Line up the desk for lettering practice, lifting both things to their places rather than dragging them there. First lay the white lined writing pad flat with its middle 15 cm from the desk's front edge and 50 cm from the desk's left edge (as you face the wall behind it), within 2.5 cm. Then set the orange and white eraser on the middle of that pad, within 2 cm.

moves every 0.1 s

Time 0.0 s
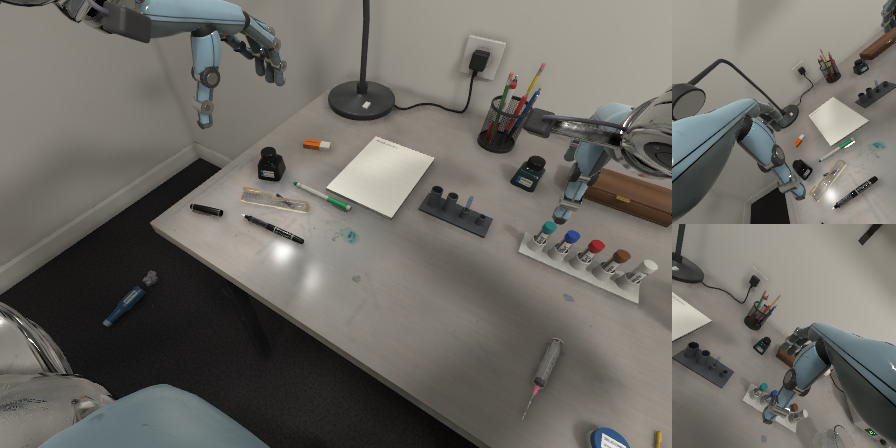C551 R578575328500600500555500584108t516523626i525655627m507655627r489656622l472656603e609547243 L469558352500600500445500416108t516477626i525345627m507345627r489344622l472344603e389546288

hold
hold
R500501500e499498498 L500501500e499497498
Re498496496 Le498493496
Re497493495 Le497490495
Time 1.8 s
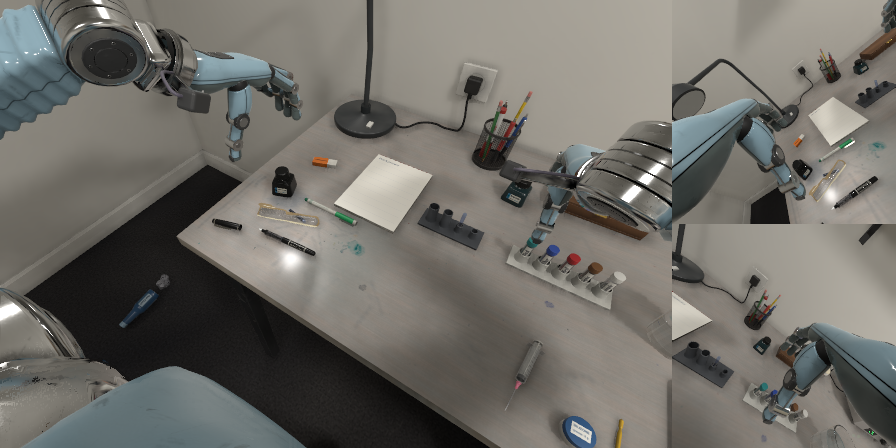C551 R582593334500600500555500584108t516523626i525655627m507655627r489656622l472656603e609555243 L473576358500600500445500416108t516477626i525345627m507345627r489344622l472344603e390550288

hold
R499499500
R497501501501500502500
R492503503501499505500
R486505504501498509500e500500500
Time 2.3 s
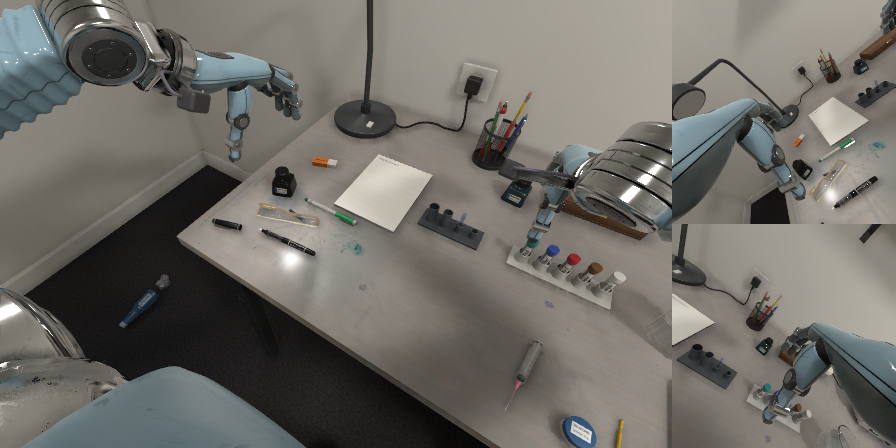C551 R581593334498600501555501584108t516523626i525655627m507655627r489656622l472656603e609556243 L473576358500600500445500416108t516477626i525345627m507345627r489344622l472344603e390550288

R480507505502498513500e500499500
R475507506503498516500e499502500
R469508507503498520500e499504500
R464506507503499525500e499504500
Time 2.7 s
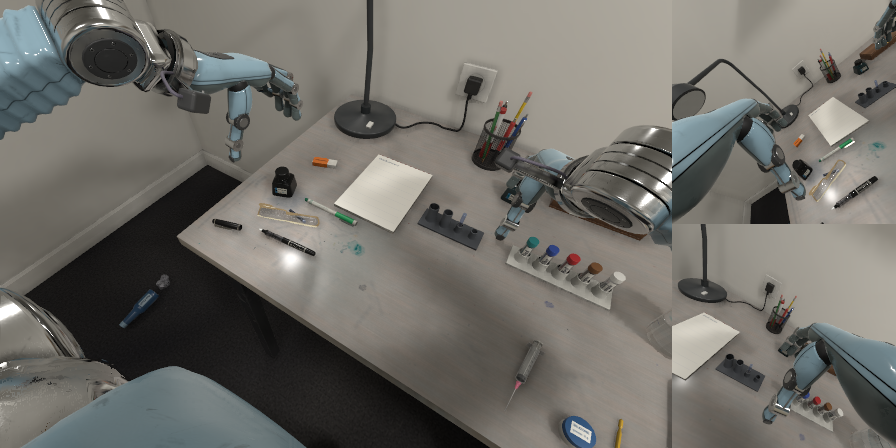C551 R570596337477597503551509586108t516523626i525655627m507655627r489656622l472656603e609556243 L473576358500600500445500416108t516477626i525345627m507345627r489344622l472344603e390550288

R459503507503500529500e499505499
R455499507503500532500e498505500
R452494507502502536500e498505500
R452488506501503541500e498506500
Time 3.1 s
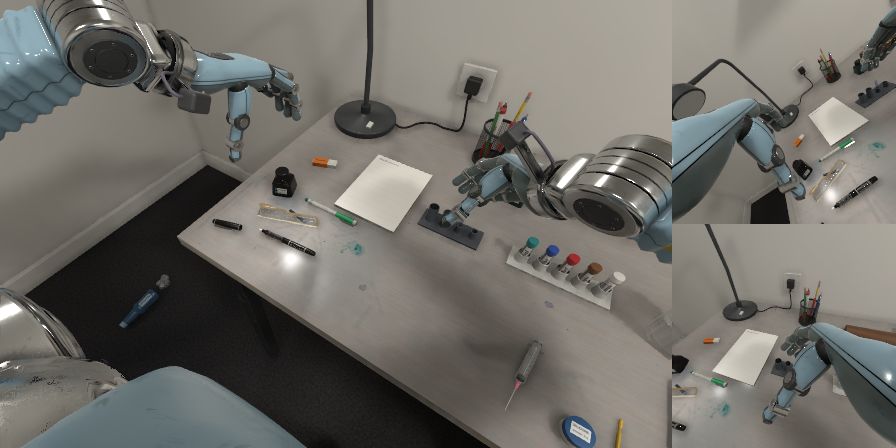C551 R547596341432573507541530586108t516523626i525655627m507655627r489656622l472656603e608559244 L473576358500600500445500416108t516477626i525345627m507345627r489344622l472344603e390550288

R455480506500505545500e499507499
R459472507499506548500e498508499
R466464509497508550500e497508500
R476458511496509553500e497508500
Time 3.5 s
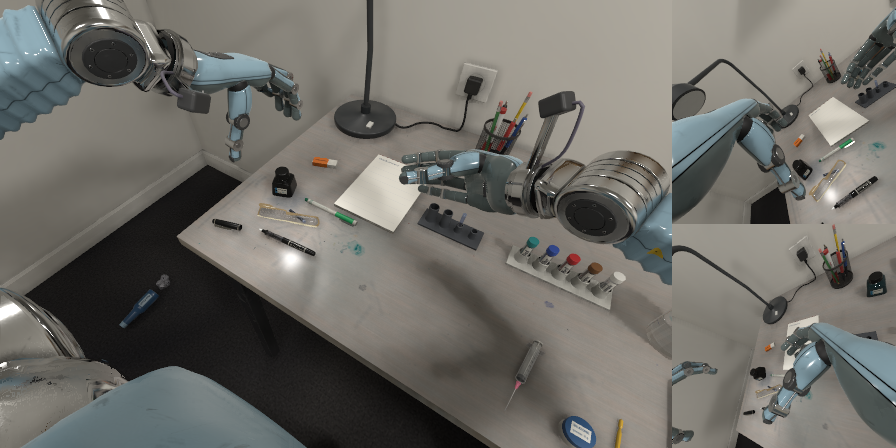C551 R527582345402512514518554582108t516523626i525655627m507655627r489656622l472656603e607561244 L473576358500600500445500416108t516477626i525345627m507345627r489344622l472344603e390550288

R488454513495510556500e497509499
R503452516493511558500e497509499
R518452518493512559500e496509500
R532458519492513561500e496509500
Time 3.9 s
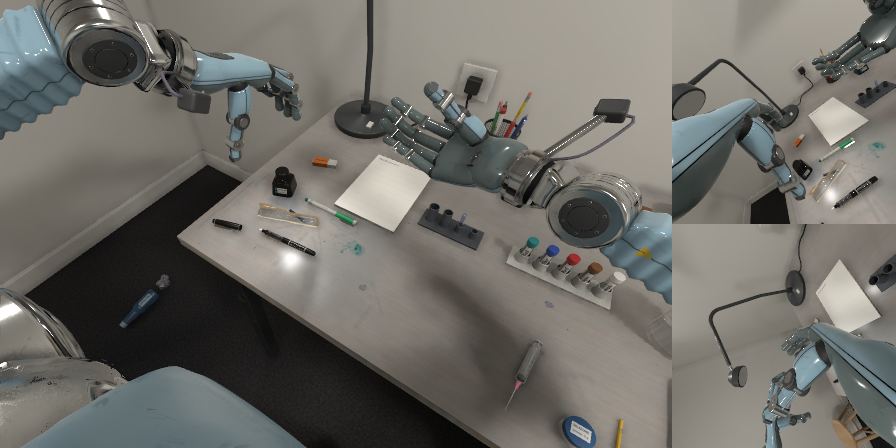C551 R528558352429436531479561577108t516523626i525655627m507655627r489656622l472656603e605565244 L473576358500600500445500416108t516477626i525345627m507345627r489344622l472344603e390550288

R538468519485510568500e495509502
R539482520478506576500e493508505
R540498520476504579500e492507507
R542514519477505579500e492507507
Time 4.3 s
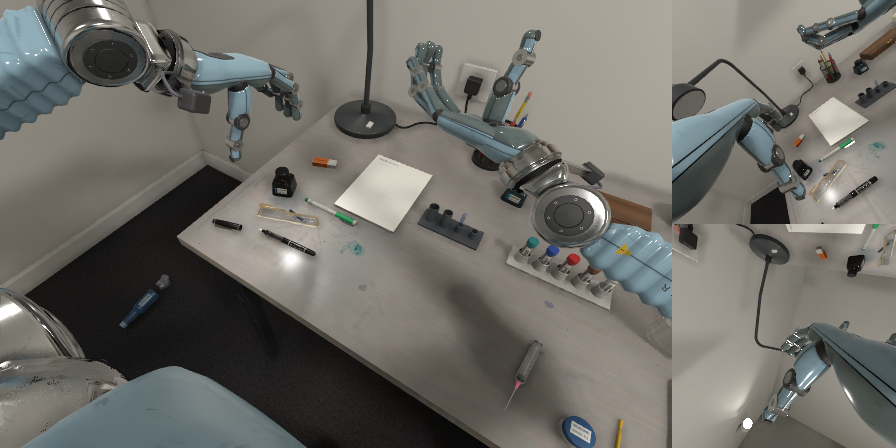C551 R549548362522422558433531567108t516523626i525655627m507655627r489656622l472656603e603568246 L473576358500600500445500416108t516477626i525345627m507345627r489344622l472344603e390550288

R541528516479507578500e491507507
R537540511481510575500e491506507
R531551505482512572500e492506507
R526559499484515569500e492506507
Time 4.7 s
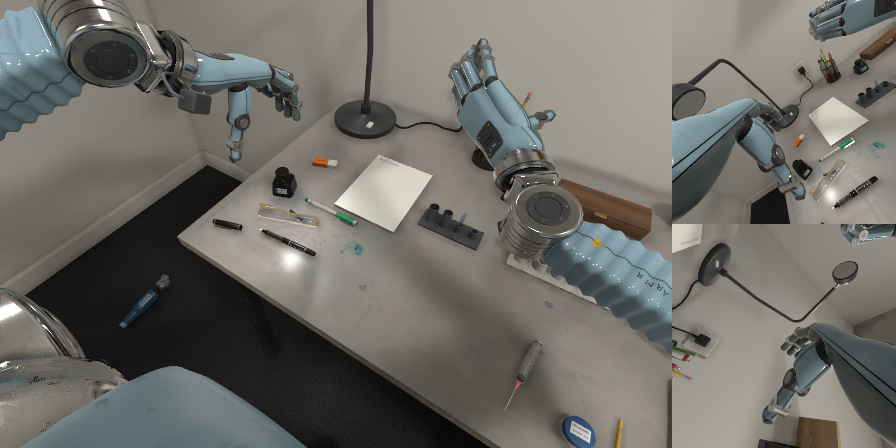C551 R569569368578506562442472576108t516523626i525655627m507655627r489656622l472656603e599571249 L473576358500600500445500416108t516477626i525345627m507345627r489344622l472344603e390550288

R519558493486519563500e492503507
R513538492489519553500e495495510
R506515494492517544500e498488512
R502503495493516538500e499484512
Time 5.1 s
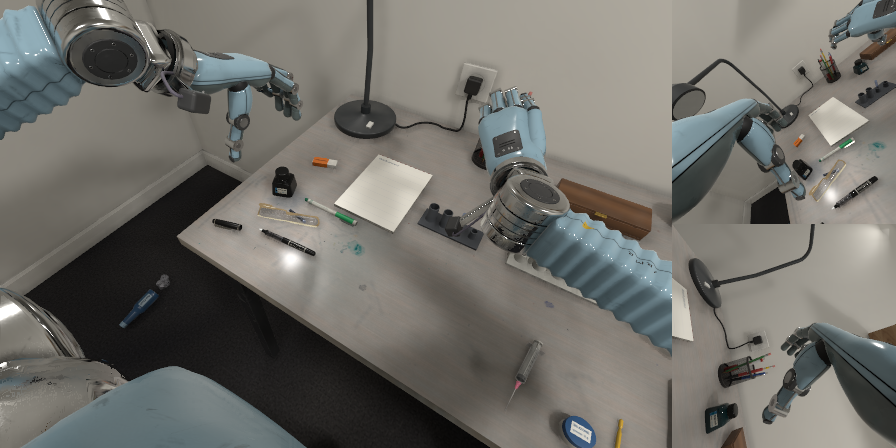C551 R574589364556574536496459591108t516523626i525655627m507655627r489656622l472656603e597570252 L473576358500600500445500416108t516477626i525345627m507345627r489344622l472344603e390550288

R498500493494515534500e499483511
R495500491494514530500e499484510
R493501490493513526500e499486509
R492501489493512523500e499487508
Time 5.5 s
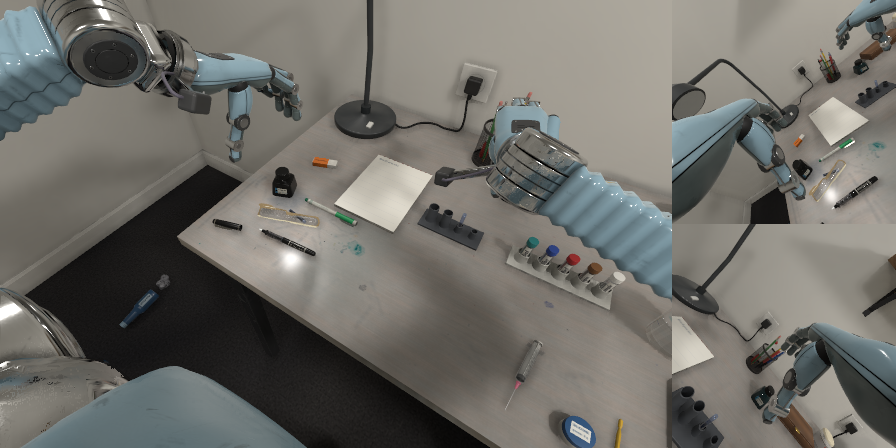C551 R571591360526594521530472591108t516523626i525655627m507655627r489656622l472656603e596564257 L473576358500600500445500416108t516477626i525345627m507345627r489344622l472344603e390550288

R491499489494511519500e499489507
R491498489494509516500e499490506
R492499490495508513500e499491505
R493499492496506510500e499493504
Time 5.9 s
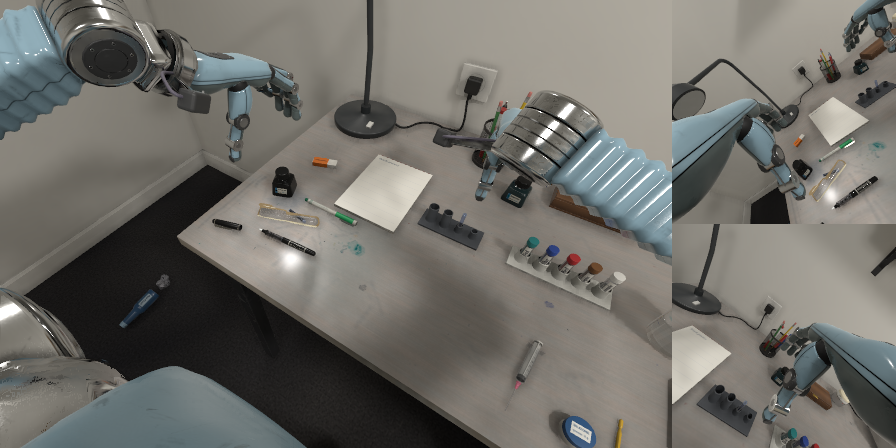C551 R566591355498600509551493586108t516523626i525655627m507655627r489656622l472656603e596559259 L473576358500600500445500416108t516477626i525345627m507345627r489344622l472344603e390550288

R495499494497504507500e499495503
R497499496497503504500e499496503
hold
hold
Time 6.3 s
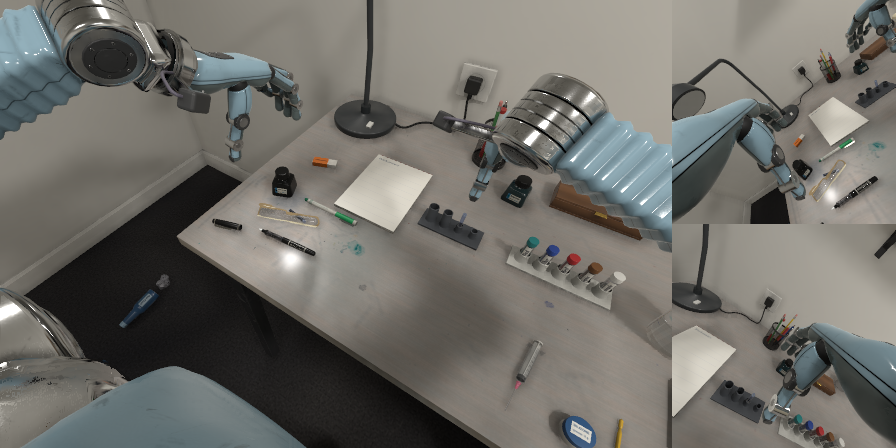C551 R564591353491599505555500584108t516523626i525655627m507655627r489656622l472656603e596558260 L473576358500600500445500416108t516477626i525345627m507345627r489344622l472344603e390550288

R500500500500500500500
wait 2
Lm500501500
R500499499 Li498500500m499517502r500508502l500501501
Li494500500m498547495r499536503l502522513
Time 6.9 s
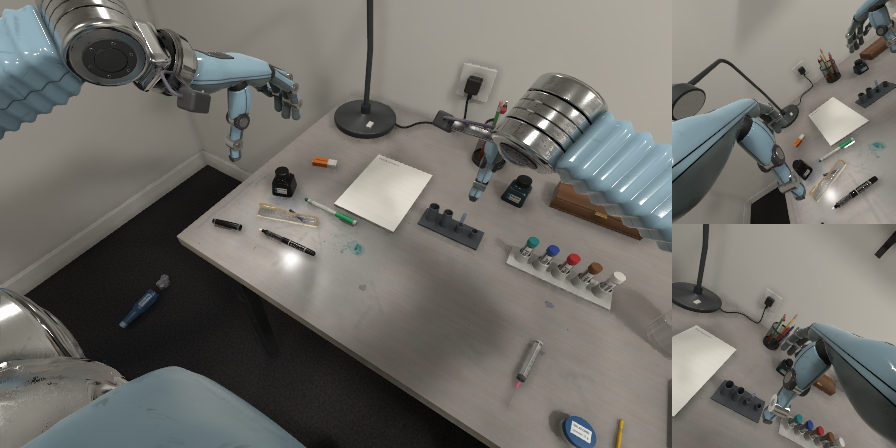C551 R564591353491599505555500584108t516523626i525655627m507655627r489656622l472656603e595558260 L473576358500600500445500416108t516477626i524345627m506357629r489350624l472346604e390550288

Li493500500m500574471r500573484l506564512
Li494500500m502563455r501576459l508587480
Lr501548451l505564450
Lr502518468l501525455
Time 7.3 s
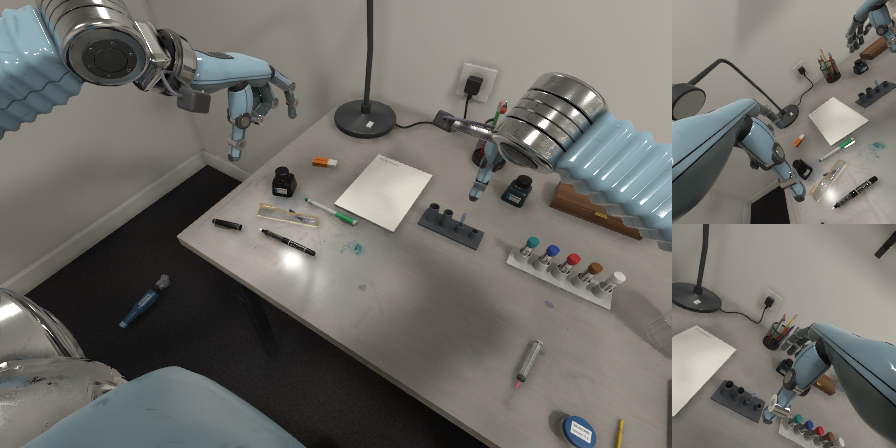C551 R564591353491599505555500584108t516523626i525655627m507655627r489656622l472656603e596558260 L473576358500600500445500416074t516478626i516345627m507430585r489434579l479439578e390550288

Lt500501500m500502495r501503491l501503475
Lt500501499r500501497l501501492
Lt500500499r500501497
Lt500499500l501500498
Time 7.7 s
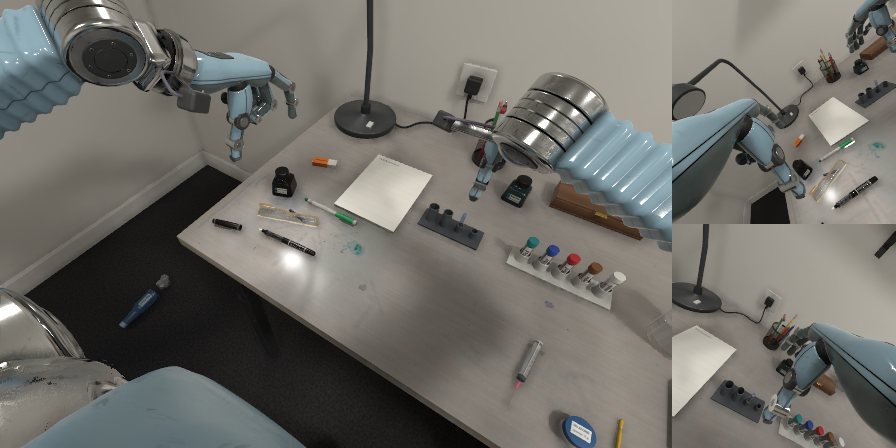C551 R564591353491599505555500584108t516523626i525655627m507655627r489656622l472656603e596558260 L473576358500600500445500416071t516475627i516345627m507431582r490437573l479440564e390550288

hold
Rm500499500 Ll501500499
Ri498500500m499483502r500492502l500499501
Ri495500500m498453495r499464503l502478513
Ri493500500m500426471r500427484l506436512
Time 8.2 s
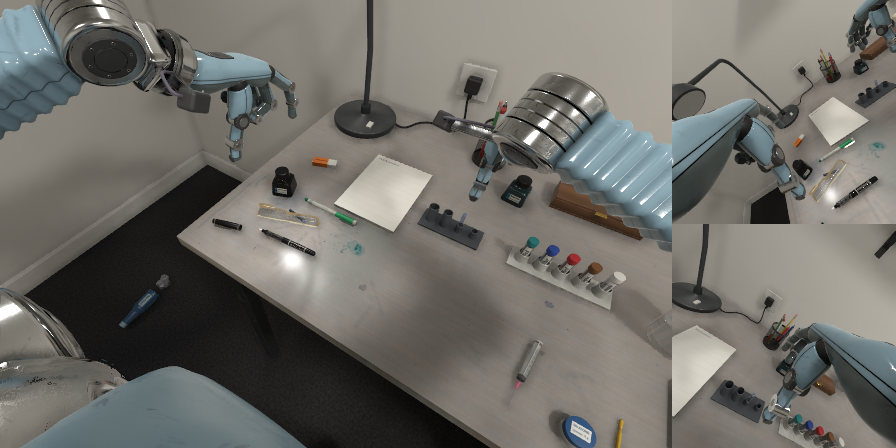C551 R564591353491599505555500584104t516523626i522655627m505632628r488641625l473649608e596558260 L473576358500600500445500416073t516477626i516345627m507431582r490437572l479439563e390550288

Ri494500500m502437455r501424459l508413480
Rr501451451l505436450
Rl501475455
Rm500498495r501497492l501497475
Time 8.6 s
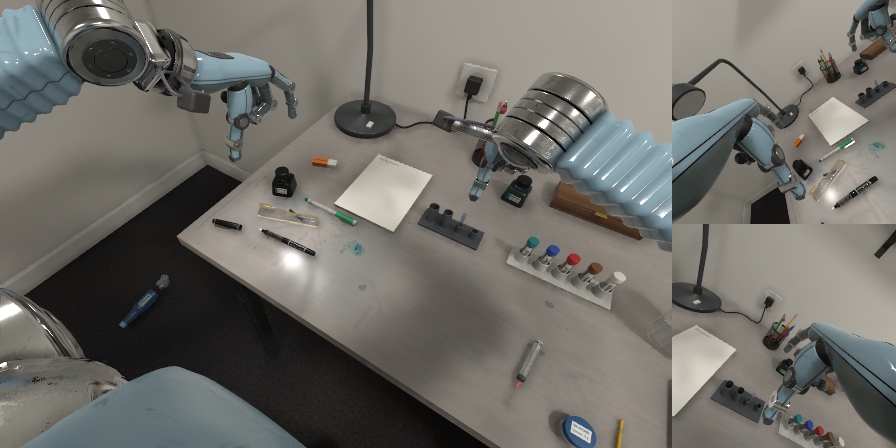C551 R564591353491599505555500584073t516523627i517655627m507569583r490564575l479562569e596558260 L473576358500600500445500416073t516477626i516345627m507431582r490437572l479439563e390550288

Rr501499497l501499492
Rr500499497l502499496
R499502502t500507501i500489500 L504503505t500493501i500511500
R497507507t500509502i500488500r500500498l501500499 L512511515500500499500t500491502i500512500
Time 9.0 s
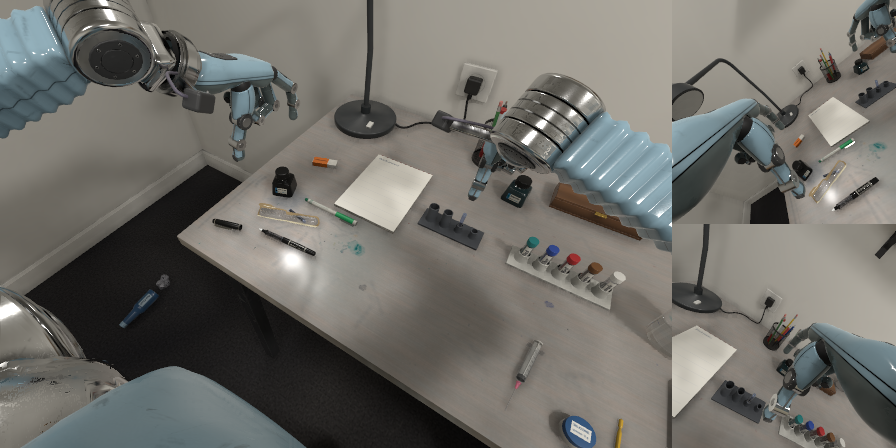C551 R563591354491599506555500584065t516527627i517648628m507569582r490563573l480561563e595558261 L475577360500600500445500416066t516474627i516352628m507431582r490437572l479439563e390549289

R495512512t500511500i500488500 L520518525499500498500t500489500i500512500
R494515515i500495500 L525524531499500498500t500492499i500505500
R493516516501500500500t500504499i500495500 L526526533500500498500t500496499i500505500
R493517516i500496500 L526525533500500497500i500504500e523505530
